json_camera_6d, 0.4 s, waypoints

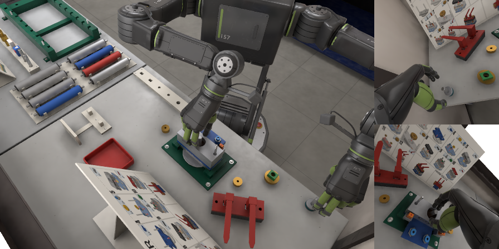R 36 36 782, -1 58 81, -71 57 -41, 27, tips 15 26 124, 23 67 126, 6 68 125, -10 40 66, -22 39 60. L 348 181 709, -2 58 82, 51 -70 50, 59, tips 15 -10 124, 24 -84 126, 7 -84 125, -10 -40 66, -21 -39 60. Base. Camera 757, 1 -58 -81
{"right": {"position": [0.036, 0.036, 0.782], "rotation": [0.707, 0.577, -0.408, -0.707, 0.573, -0.415], "gripper": 0.027, "thumb": [0.015, 0.026, 0.124], "index": [0.023, 0.067, 0.126], "middle": [0.006, 0.068, 0.125], "ring": [-0.010, 0.040, 0.066], "little": [-0.022, 0.039, 0.060]}, "left": {"position": [0.348, 0.181, 0.709], "rotation": [-0.858, -0.427, 0.284, 0.513, -0.696, 0.503], "gripper": 0.059, "thumb": [0.015, -0.010, 0.124], "index": [0.024, -0.084, 0.126], "middle": [0.007, -0.084, 0.125], "ring": [-0.010, -0.040, 0.066], "little": [-0.021, -0.039, 0.060]}, "base": [0.000, 0.000, 0.000]}

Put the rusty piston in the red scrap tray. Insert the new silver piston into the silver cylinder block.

{"right": {"position": [0.037, 0.036, 0.782], "rotation": [0.708, 0.577, -0.408, -0.706, 0.573, -0.415], "gripper": 0.027, "thumb": [0.015, 0.025, 0.124], "index": [0.023, 0.067, 0.126], "middle": [0.006, 0.067, 0.125], "ring": [-0.010, 0.040, 0.066], "little": [-0.021, 0.039, 0.060]}, "left": {"position": [0.345, 0.181, 0.710], "rotation": [-0.858, -0.428, 0.285, 0.514, -0.696, 0.502], "gripper": 0.059, "thumb": [0.016, -0.010, 0.124], "index": [0.024, -0.084, 0.125], "middle": [0.007, -0.083, 0.125], "ring": [-0.010, -0.040, 0.066], "little": [-0.021, -0.039, 0.060]}, "base": [0.000, 0.000, 0.000]}
